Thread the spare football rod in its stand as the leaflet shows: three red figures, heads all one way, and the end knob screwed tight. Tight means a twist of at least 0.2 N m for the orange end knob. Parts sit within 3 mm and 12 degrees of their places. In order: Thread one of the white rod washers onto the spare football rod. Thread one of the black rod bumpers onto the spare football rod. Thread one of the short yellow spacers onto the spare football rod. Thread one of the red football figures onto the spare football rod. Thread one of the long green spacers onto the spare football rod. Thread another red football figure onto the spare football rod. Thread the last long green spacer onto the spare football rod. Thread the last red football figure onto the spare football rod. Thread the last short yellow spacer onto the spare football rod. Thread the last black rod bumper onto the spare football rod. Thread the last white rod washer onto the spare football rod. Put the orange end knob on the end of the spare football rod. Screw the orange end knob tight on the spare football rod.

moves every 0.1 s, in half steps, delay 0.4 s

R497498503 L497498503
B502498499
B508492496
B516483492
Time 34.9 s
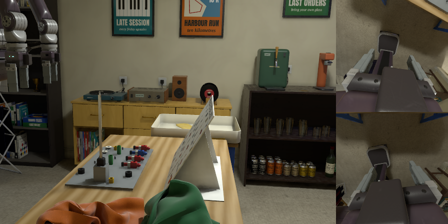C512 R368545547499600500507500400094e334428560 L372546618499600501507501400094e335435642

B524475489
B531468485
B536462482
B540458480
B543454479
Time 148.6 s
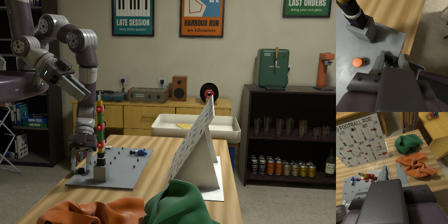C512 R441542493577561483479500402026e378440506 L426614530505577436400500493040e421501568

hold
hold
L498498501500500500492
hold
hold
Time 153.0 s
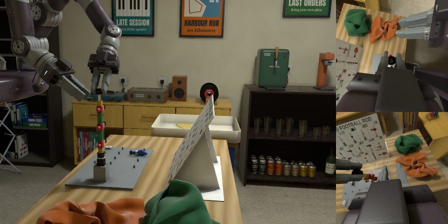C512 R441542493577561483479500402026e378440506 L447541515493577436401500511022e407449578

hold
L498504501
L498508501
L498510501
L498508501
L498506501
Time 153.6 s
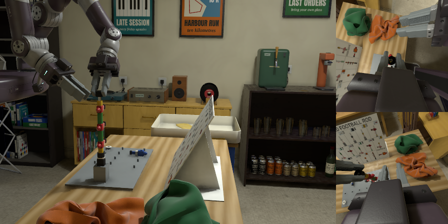C512 R441542493577561483479500402026e378440506 L446543515493576436401500511022e408450577

L498502501500500500518
hold
hold
hold
hold
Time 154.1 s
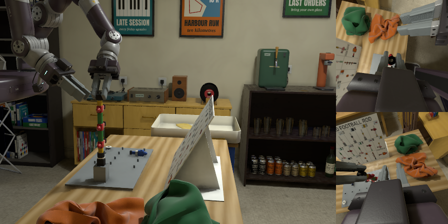C512 R441542493577561483479500402026e378440506 L447546515493577436401500511022e409452577

hold
L500496521
L501494544500500500503
L502500572
L500516595500498500500
L496538599500496500500
L489556591500494500500
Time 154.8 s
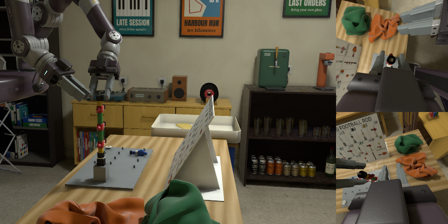C512 R441542493577561484479500402026e378440506 L447546516493577436401500511040e409451578

L487564588500494500500
L487566588502494499500
L488566590502494499500
L485566590503494500500
L485566590503494500500
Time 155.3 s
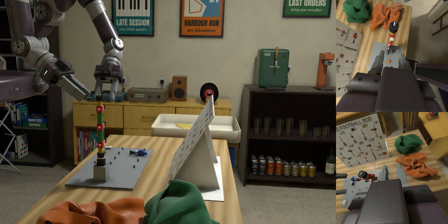C512 R441542493577561484479500402026e378440506 L446553539495576435400500508043e413451589

L487566588502494499500
L487566588500494500500
L487566588501494502500
L488566590503494500500
L487566588503494500500
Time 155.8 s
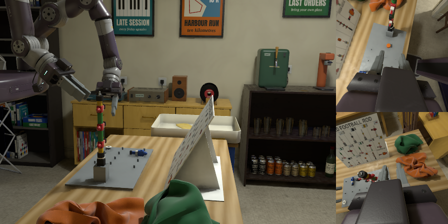C512 R441542493577561484479500402026e378440506 L443571563498576435400500503043e422461602

L487566588502494499500
L487562583502494499500
L488546563503494500500
L493530541
L497516521
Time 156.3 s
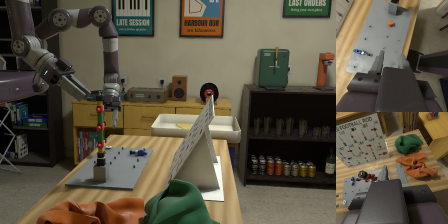C512 R441542493577561484479500402026e378440506 L439589587502576435400500497043e428476622

L499506508
hold
L497500500
hold
hold
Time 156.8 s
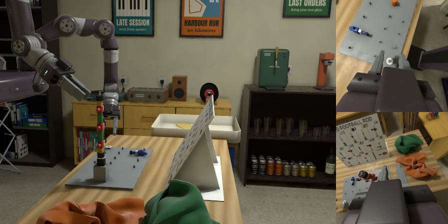C512 R441542493577561483479500402026e378440506 L437600601504576435400500494043e427487636

hold
hold
L499498498
L497498497
L497498497
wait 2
L497516500
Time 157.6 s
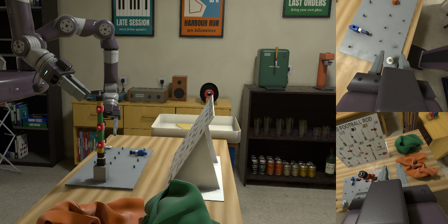C512 R441542493577561483479500402026e378440506 L437600602504576436400500494043e427487636

L497536497
L497548497
L496550498
L497538500502498499500
L497522500
L497510500
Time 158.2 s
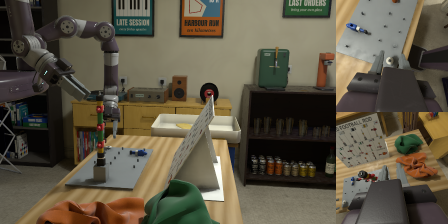C512 R441542493577561483479500402026e378440506 L437604601504576435400500494043e428491636

L500504500
L500502500
hold
hold
L497498500500500500477
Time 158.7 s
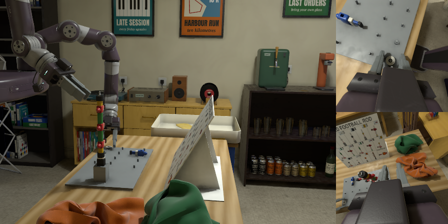C512 R441542493577561483479500402026e378440506 L437613601504576436400500493043e429500636

hold
L499498498
hold
hold
L497498500500500500492
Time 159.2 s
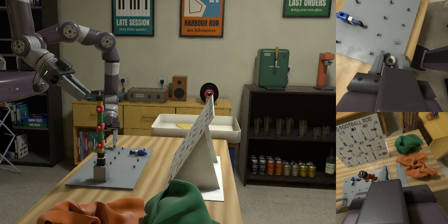C512 R441542493577561483479500402026e378440506 L437614601505577436400500493039e429500636

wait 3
L499478498
L499454496
L501430483500502500500
L501412465
L504410441498504501500
L508418424497506500500
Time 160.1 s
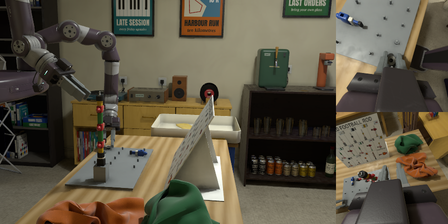C512 R441542493577561483479500402026e378440506 L437612601505577436400500493026e429499636

L510422417497508500500
L509422416498508501500
L509422416498506501500
L509422416497506500500
L509422416497506500500
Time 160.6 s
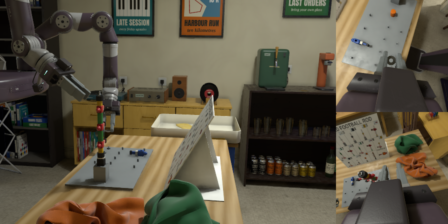C512 R441542493577561483479500402026e378440506 L439591590503577436400500495026e428478625

L509422416497508500500
L509422418497508500500
L509422418498506501500
L509422418498506501500
L510422417497506500500
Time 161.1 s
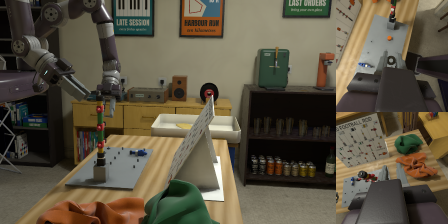C512 R441542493577561483479500402026e378440506 L442571568500577436400500500026e421460605

L509426418499506498500
L507430420499508498500
L504444425
L502460429498504501500
L499476429
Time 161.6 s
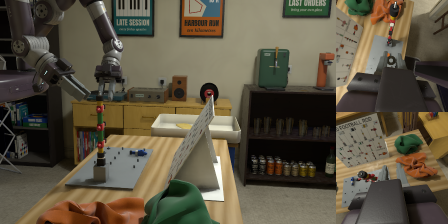C512 R441542493577561483479500402026e378440506 L445550545496577436400500506026e411448593

L496488432
L495498446
L494502460
L496502477
L496500490
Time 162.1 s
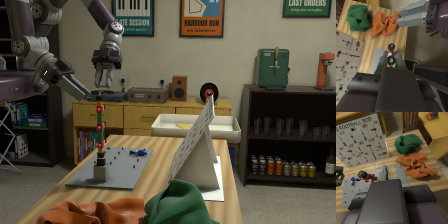C512 R441542493577561483479500402026e378440506 L447537525493577437401500511026e406446584

hold
hold
hold
hold
hold
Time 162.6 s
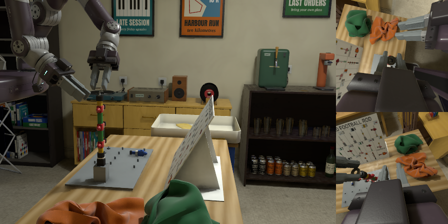C512 R441542493577561483479500402026e378440506 L447538514493577436401500511026e406448578

L498498504
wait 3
L498502501
L498506501
L497508503
L497510503
L497510503
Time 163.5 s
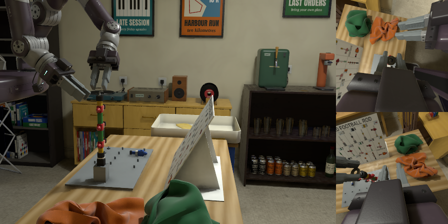C512 R441542493577561483479500402026e378440506 L447538515493577436401500511026e406448579

L498510501
L498510501
L498510501
L497506503
L497502503
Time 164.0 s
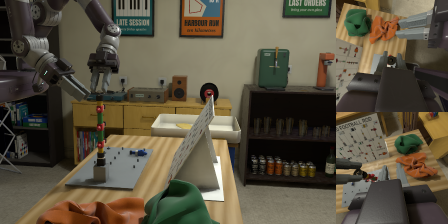C512 R441542493577561483479500402026e378440506 L447540515493577436401500510026e407449578

hold
hold
hold
L498498501500500500517
hold
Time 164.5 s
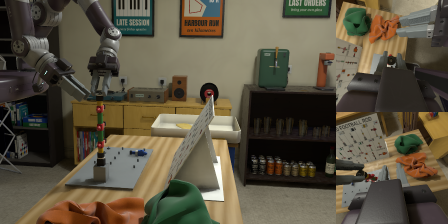C512 R441542493577561483479500402026e378440506 L446543515493577436401500510026e408450577

hold
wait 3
L499496517
L503494537499500498503
L506506561500498500500
L506526574500496500495
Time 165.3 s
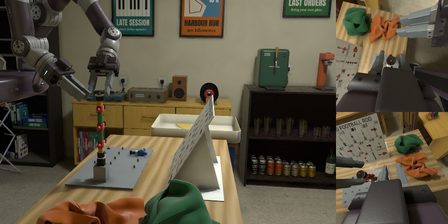C512 R441542493577561483479500402026e378440506 L447543515493577436401500510043e408450577

L508556564500494500500
L508582549500492500500
L506592537500490500500
L505594536502488499500
L506594537502488499500
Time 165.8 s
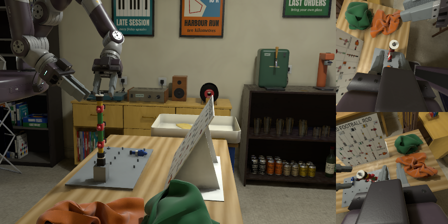C512 R441542493577561484479500402026e378440506 L448546528495576435400501508041e409449583

L505594536502490499500
L501596528502490499500
L496596517500488500500
Re498500501 L486592496e528576481
L479582479
